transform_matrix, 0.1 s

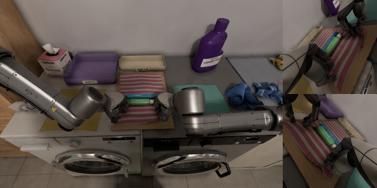R 476 -88 23, -1 0 -100, 90 43 -1, 0, tips 19 51 131, 25 59 135, 6 53 132, -11 55 131. L 469 90 33, 1 0 -100, -89 47 -1, 23, tips 15 -31 134, 25 -70 135, 7 -70 135, -11 -71 131. Base. Head 0 49. Camera 133 0 552, 66 0 -75, 0 -100 0
right matrix: -0.432 0.902 -0.012 0.476 0.902 0.432 -0.002 -0.088 0.004 -0.012 -1.000 0.023; gripper: 0.000; thumb: 0.019 0.051 0.131; index: 0.025 0.059 0.135; middle: 0.006 0.053 0.132; ring: -0.011 0.055 0.131
left matrix: -0.465 -0.885 0.010 0.469 -0.885 0.465 -0.005 0.090 0.000 -0.011 -1.000 0.033; gripper: 0.023; thumb: 0.015 -0.031 0.134; index: 0.025 -0.070 0.135; middle: 0.007 -0.070 0.135; ring: -0.011 -0.071 0.131
base: 0.000 0.000 0.000
head: 0.000 0.851

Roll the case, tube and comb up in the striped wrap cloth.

right matrix: -0.432 0.902 -0.012 0.476 0.902 0.432 -0.002 -0.088 0.004 -0.012 -1.000 0.022; thumb: 0.020 0.070 0.121; index: 0.021 0.042 0.128; middle: 0.006 0.052 0.131
left matrix: -0.488 -0.873 0.009 0.467 -0.873 0.488 -0.005 0.088 0.000 -0.011 -1.000 0.032; gripper: 0.027; thumb: 0.015 -0.029 0.134; index: 0.025 -0.072 0.135; middle: 0.007 -0.072 0.135; ring: -0.011 -0.073 0.131
